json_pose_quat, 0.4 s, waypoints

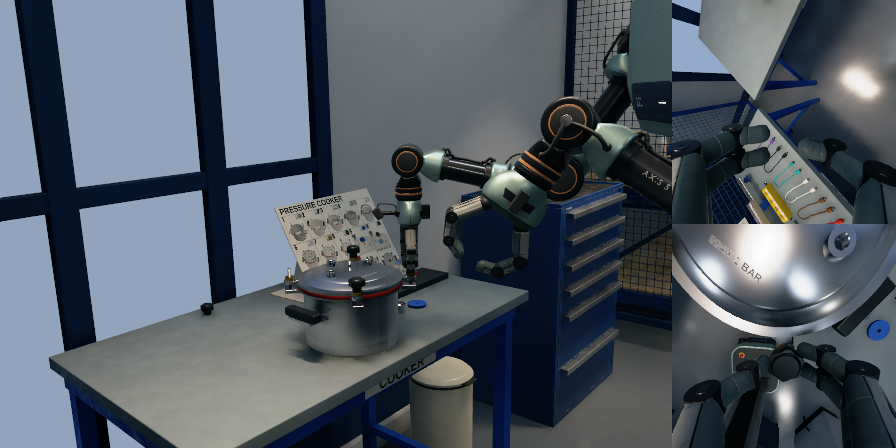R 562 -188 187, -1 0 -100, 14 -99 0, 26, tips 0 -22 145, 12 21 147, -12 22 147. L 438 281 319, 58 0 -81, -81 0 -58, 25, tips 0 22 130, 12 -20 131, -12 -20 130. Base. Camera 438 1131 556, 21 -96 -20, -98 -21 -4
{"right": {"position": [0.562, -0.188, 0.187], "rotation": [0.002, 0.998, 0.070, -0.004], "gripper": 0.026, "thumb": [0.000, -0.022, 0.145], "index": [0.012, 0.021, 0.147], "middle": [-0.012, 0.022, 0.147]}, "left": {"position": [0.438, 0.281, 0.319], "rotation": [0.215, -0.673, 0.674, -0.216], "gripper": 0.025, "thumb": [0.000, 0.022, 0.130], "index": [0.012, -0.020, 0.131], "middle": [-0.012, -0.020, 0.130]}, "base": [0.000, 0.000, 0.000]}

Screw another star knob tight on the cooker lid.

{"right": {"position": [0.562, -0.187, 0.188], "rotation": [0.002, 0.999, 0.035, -0.004], "gripper": 0.011, "thumb": [0.000, 0.000, 0.136], "index": [0.012, 0.003, 0.140], "middle": [-0.012, 0.003, 0.140]}, "left": {"position": [0.437, 0.282, 0.319], "index": [0.012, -0.021, 0.130]}}
